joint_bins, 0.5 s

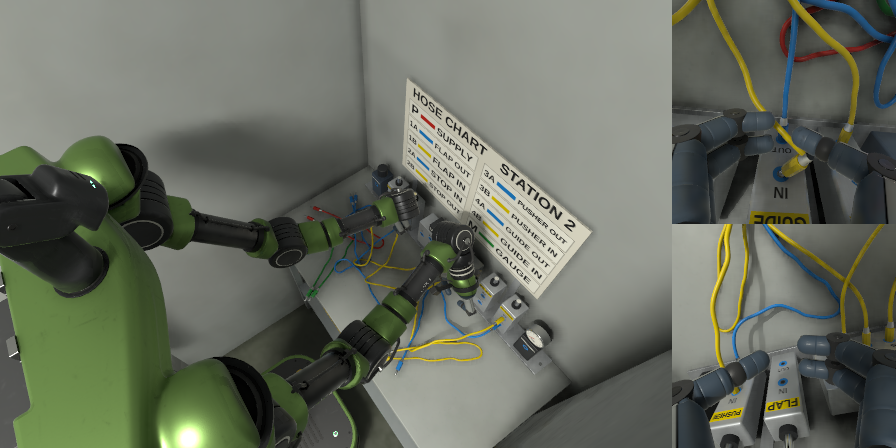R joints -16 33 65 -39 -112 -75, 632 -132 153, 0 0 -100, 17 99 0, 23, tips 0 -21 130, 12 19 130, -12 19 131. L joints -10 31 56 -41 -89 -75, 672 190 81, 14 1 -99, -1 100 0, 14, tips 0 15 129, 12 -16 131, -12 -15 131. Torso joints 736. Base. Camera 212 -380 1277, 21 49 -85, 83 -54 -10

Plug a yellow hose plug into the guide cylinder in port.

128 128 128 128 128 128 47 128 128 128 128 128 128 128 128 128 128 127 129 128 128 128 27 128 129 128 128 128 128 128 128 128 128 128 128 128
